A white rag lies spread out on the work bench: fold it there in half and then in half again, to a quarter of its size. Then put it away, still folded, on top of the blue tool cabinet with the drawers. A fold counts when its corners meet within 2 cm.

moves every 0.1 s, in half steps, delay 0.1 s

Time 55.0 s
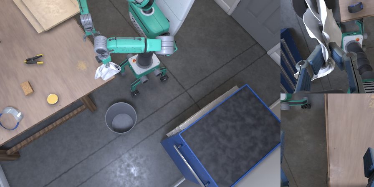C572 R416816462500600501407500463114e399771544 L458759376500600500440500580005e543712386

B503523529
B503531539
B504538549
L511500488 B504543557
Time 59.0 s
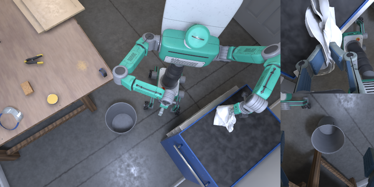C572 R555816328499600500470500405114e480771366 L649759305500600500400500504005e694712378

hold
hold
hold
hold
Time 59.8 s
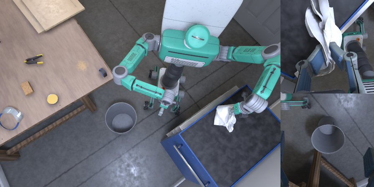C572 R555816328499600500470500405114e480771366 L649759305500600500400500504005e694712378

hold
L493512482499500504500
L489528462501502508500
L484542444502502511500
L482548437499502514500
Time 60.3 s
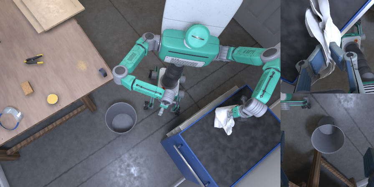C572 R555816328499600500470500405114e480771366 L647765298495600502400495505005e692716371

L486550438498502516500
L494552441500502517500
L511558448499502522500
L528562459501502526500
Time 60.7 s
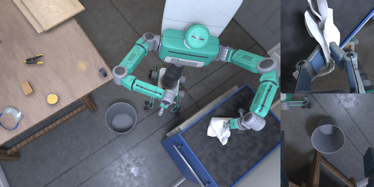C572 R555816328499600500470500405114e480771366 L646776285484599502402484507005e692723363

L548560476501500528500e566558474
L558556488501500528500e577558487
L564554495501500528500e576556494
L564552498503500527500e570558497
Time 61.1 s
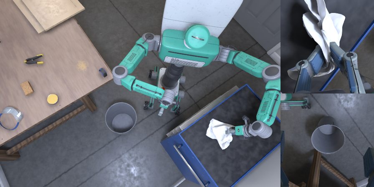C572 R555816328500600500470500405114e480771366 L658791280461592503408461507005e709737359

L564552498501500528500
L562552496502500531500
L565548496503500532500
L567544497505500531500
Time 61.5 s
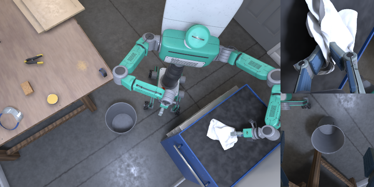C572 R555816328499600500470500405114e480771366 L673803279442581505419441507005e723750360

L568540496503500530500
L565536496501500528500
L554528498502500524500
L537518500502500517519
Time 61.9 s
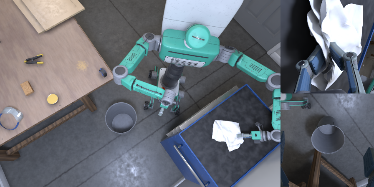C572 R555816328499600500470500405114e480771366 L687812278426567506433426505005e730763360

L517506500501500508500
hold
L496496505
hold
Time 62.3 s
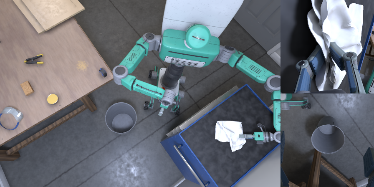C572 R555816328499600500470500405114e480771366 L690813277423564506436423505008e730765359

hold
L500494503500500500504
L509490502
L519486501500500500506
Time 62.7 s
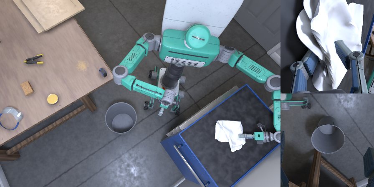C572 R555816328499600500470500405114e480771366 L691812278423564506436423505028e730765359

L532480501
L538474499500500497500
L527472500498500486500
L509474502496500475500
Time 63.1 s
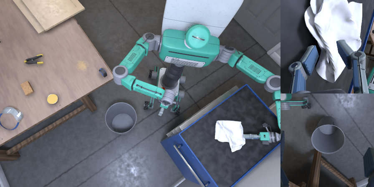C572 R555816328499600501470500405114e480771366 L698808277426567506433426505034e730764359

L500474503497500468500
L499476502498500466500
L497480498497500468500
L496482495497500468505e473476490
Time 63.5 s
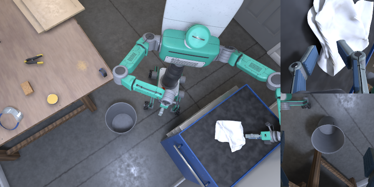C572 R555816328499600500470500405114e480771366 L698804276444583505417444506034e726755360

L495484494497500468500e470476490
L490486493497500468510
L487490490497500468500
L486492489497500468504
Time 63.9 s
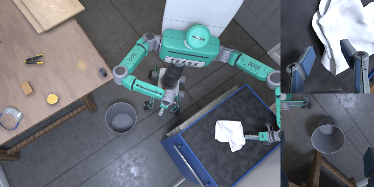C572 R555816328499600500470500405114e480771366 L697802274466594503406466507044e720748358

L484494488497500468500
L484492488495500469500
L489494494497500480500
hold
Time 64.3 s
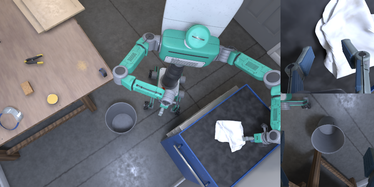C572 R555816328499600501470500405114e480771366 L694801271485599501401485508048e712743356

hold
hold
hold
hold
L496496505
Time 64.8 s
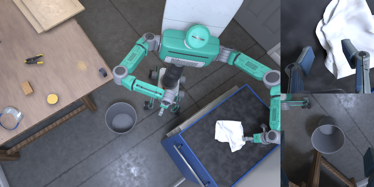C572 R555816328499600500470500405114e480771366 L694802271486599501401486508048e712743356

hold
L496496505
hold
hold
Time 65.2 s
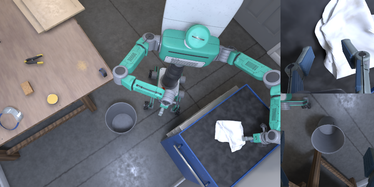C572 R555816328499600500470500405114e480771366 L694802271486599501401486508048e712743356

hold
L485502484501486496497
L470508463500474490493
L460514453501468488500
L462514454501468488491
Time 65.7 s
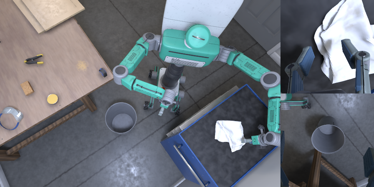C572 R555816328499600500470500405114e480771366 L690803266490599500401490495041e702745349

L465516459500468487500
L469522465500472490500
L481536479499482494500
L492546494
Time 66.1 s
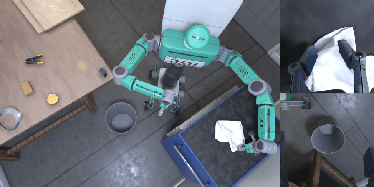C572 R555816328499600500470500405114e480771366 L683808256498600500404498473038e690753342

R500496503 L500538503
L501524506
L499512504
L498506503
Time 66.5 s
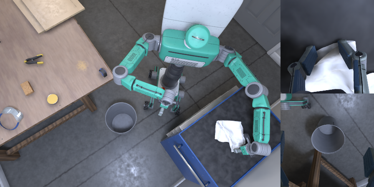C572 R555816328499600500470500405114e480771366 L683816256498600500404498472037e691755341

hold
L498506503500500500503
hold
L499506504500498500507
L498506506500496500500
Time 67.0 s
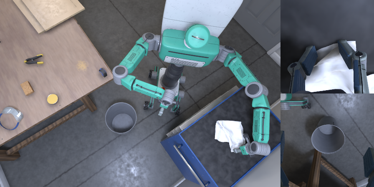C572 R555816328499600500470500405114e480771366 L683816256498600499404498472038e691755341

L500506507500494500511
L500506507500494500500
L500504510502494501500
L500504510502494501500
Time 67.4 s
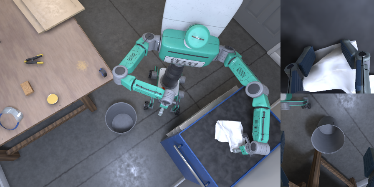C572 R555816328499600500470500405114e480771366 L683816256498600499405498468047e691753342

L501504508500494500500
L500500507
L500492507
L499474504
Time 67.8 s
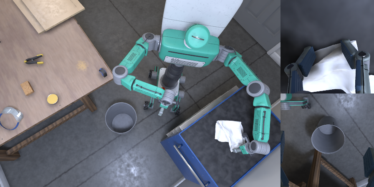C572 R555816328499600500470500405114e480771366 L683816257498600499407498464047e692752342

L501456506e496502499
L503456520
L509468534
L511486538
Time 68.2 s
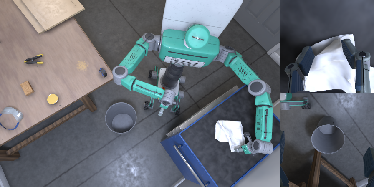C572 R555816327499600501470500405114e480771366 L684810259498600499406498465049e695747346

L511504536
L505522524
L500532510
L498530503
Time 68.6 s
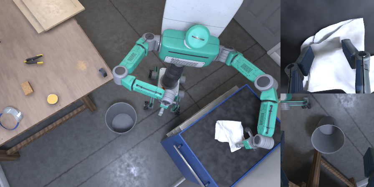C572 R555816328499600500470500405114e480771366 L686812265498600499406498465049e700744349

L499522502
hold
hold
L498490503
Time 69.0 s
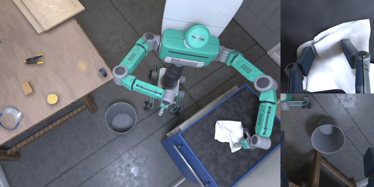C572 R555816328499600500470500405114e480771366 L686816265498600499407498465048e700745348

L498474503
L503454502500502500500
L508442503500508500508
L509454504500518500500
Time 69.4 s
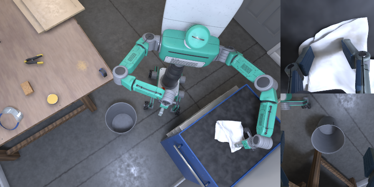C572 R555816327499600501470500405114e480771366 L686811265498600500406498465049e699744349

L509474504498526499515
L512482504500530497500
L514482505501532498507
L515484504501532498500
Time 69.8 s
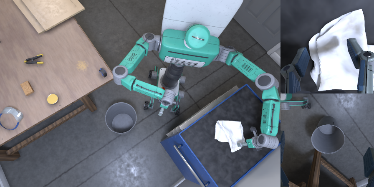C572 R555816328499600500470500405114e480771366 L689805265499600500402499482064e700743350

L515486504500530497500
L509490504498518499500e506512495
L502494504500506500500
hold
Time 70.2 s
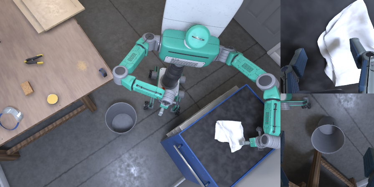C572 R555816328499600500470500405114e480771366 L692802265499600500400499503071e702744350

hold
L496498502500484500495
L497502500498468499491
L498504499500464497500
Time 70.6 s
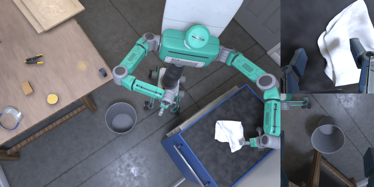C572 R555816328499600500470500405114e480771366 L692803265500600500400500495071e701744350

L498504499501464498486
L497504500500462500500
L497506500500462500496
L499504502500464500500
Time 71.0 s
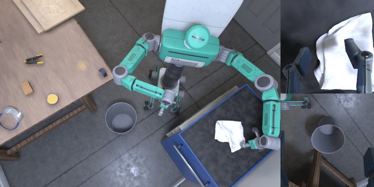C572 R555816327499600500470500405114e480771366 L692805264500600500406500467054e699744349

L497504500500464500495
L498504499501464498500
L498504499501464498496
L498504499498464499500
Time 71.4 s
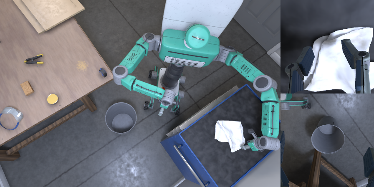C572 R555816328499600500470500405114e480771366 L692806263501600501416501445048e697745348

L499504502498464499496
L497504500500464500500
L497504500501464498495
L497506500501464498500e492520487
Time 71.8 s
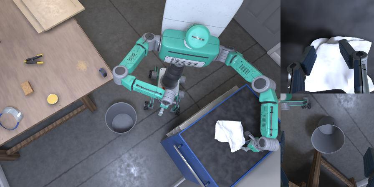C572 R555816328499600500470500405114e480771366 L692808262501600502437502422036e695746347

L499506502500466500500
L500516503500474500500
L499528502500484500500
L497530500
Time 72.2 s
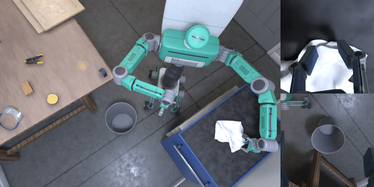C572 R555816328499600500470500405114e480771366 L692812262501600503456503410035e695748345

L499522502
L499512504
L498506506
hold
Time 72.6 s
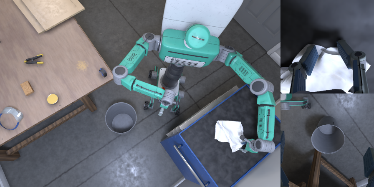C572 R555816328499600500470500405114e480771366 L692816262500600502457502410035e695749345

hold
L498506503500500500495
hold
hold
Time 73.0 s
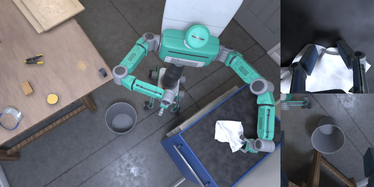C572 R555816328499600500470500405114e480771366 L692816262500600502458502409035e696749345

L499506502
hold
hold
L499506502501500498496
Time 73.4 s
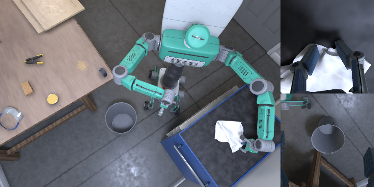C572 R555816328499600500470500405114e480771366 L692816261500600502458502409030e695749345

L497506500
L497506500498502499496
L496506499
L498506499500500500500
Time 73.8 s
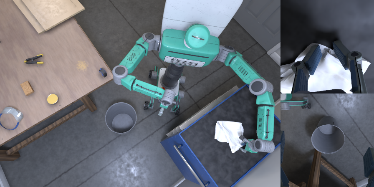C572 R555816328499600500470500405114e480771366 L691816261501600502457502410023e695749344

L497506498
L498502499
L497498500
L499488502
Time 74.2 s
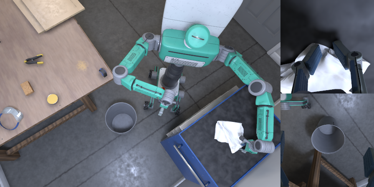C572 R555816328499600500470500405114e480771366 L691816260501600503457503410023e694750344

L498472503
L499452504498500499520
L498438506
L496446505
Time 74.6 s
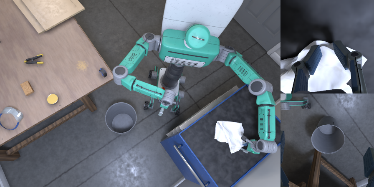C572 R555816328499600500470500405114e480771366 L691808260501600502458502410023e693748345

L496472505
hold
hold
hold
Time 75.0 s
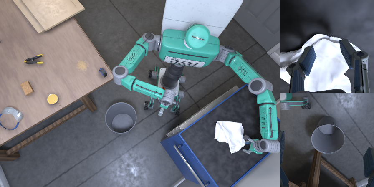C572 R555816327499600500470500405114e480771366 L691805260501600502457502410043e692747345

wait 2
L491476518499512502511
L484452535499522502528
L477430551499530502500
L476426557500534500540
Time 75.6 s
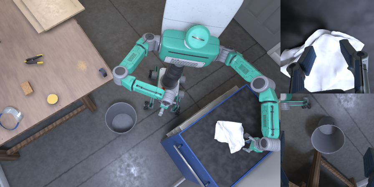C572 R555816327499600501470500405114e480771366 L689799265500600501448502415043e695738351

L474424555500536500540e516456539
L474424555499536502540e517462538
L477424555499536502519e514464538
L477426555500536500515e508468533
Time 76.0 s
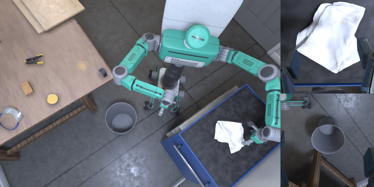C572 R555816328499600501470500405114e480771366 L684783276500600500426500432103e699727362

L478436546500530500500
L483452537502522501500
L490472520502512501500
hold
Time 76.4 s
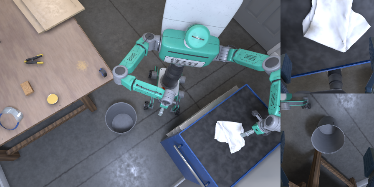C572 R555816328499600500470500405114e480771366 L680771285500600500414500448112e701722368

L498498503
L498498503
hold
hold
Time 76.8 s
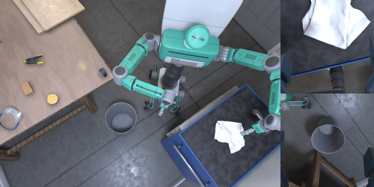C572 R555816327499600501470500405114e480771366 L680771285500600500414500449113e701722368

hold
hold
hold
hold
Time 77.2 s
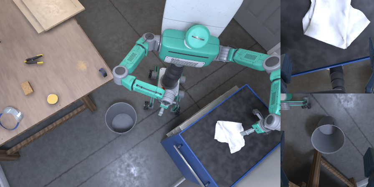C572 R555816328499600500470500405114e480771366 L680771285500600500414500449113e701722368

hold
hold
hold
hold
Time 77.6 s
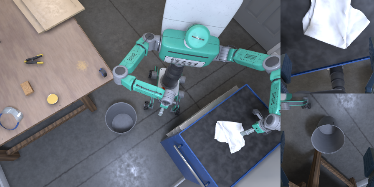C572 R555816328499600500470500405114e480771366 L680771285500600500414500449113e701722368

done
